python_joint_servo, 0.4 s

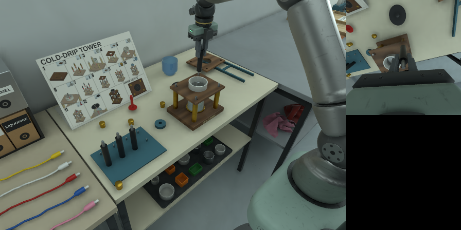R joints 9 35 -2 75 1 69 -2, 630 -113 242, 0 0 -100, -16 -99 0, 21. Torso joints 519. Base. Camera 30 561 690, 57 -49 -66, -65 -76 1
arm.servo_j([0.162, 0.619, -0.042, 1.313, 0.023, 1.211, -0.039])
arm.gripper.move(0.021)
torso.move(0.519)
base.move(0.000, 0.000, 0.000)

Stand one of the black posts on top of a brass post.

arm.servo_j([0.160, 0.632, -0.043, 1.317, 0.020, 1.206, -0.037])
arm.gripper.move(0.010)
